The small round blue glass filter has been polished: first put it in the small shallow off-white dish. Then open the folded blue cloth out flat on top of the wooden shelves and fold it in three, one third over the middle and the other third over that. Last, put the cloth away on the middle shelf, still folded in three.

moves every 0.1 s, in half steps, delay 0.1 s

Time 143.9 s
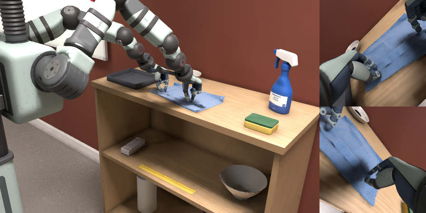C524 R532616533504600503572495569004t512528604i513551605m506537562r492533556e466519504 L506615562517598488426504432004t513473604i513449605m505463563r491466555e416544563

R492516493t500499500i500501500 L496516499
R493514495 L494516498
R494508498 L494510498
R494504498
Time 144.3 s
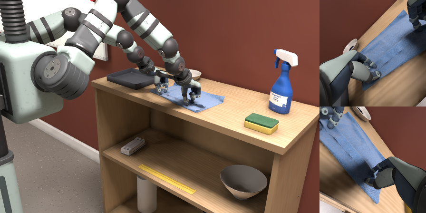C524 R531619532504600503572495569006t513526604i513552605m506537562r492533556e467520504 L506618562517598488426504432004t513473604i513448605m505463563r491466555e417546563

R496500499500502500500t500502500i500498500
Rt501506498i501494498m500500499r500500499
R498498499500500500500t501511497i501489496m500500497r500500497 Lt499501500
Rt501509497i501492497 L498500499
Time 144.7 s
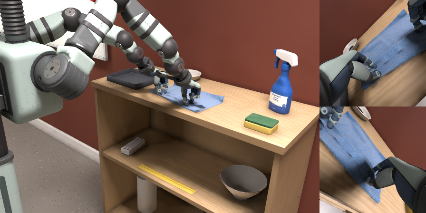C524 R531619531503600503572495569000t513530603i514548604m506537561r492533555e467521505 L506618562517598488426504432004t513472604i513448605m505463563r491466555e417546563

Rt499494502i499507502m500499500r500500499 Li499500500
Ri498508503m500500502r500500502 Lt499501500
R496500501i499506502
R496502501m500500502 L498502499t500503501i500499501
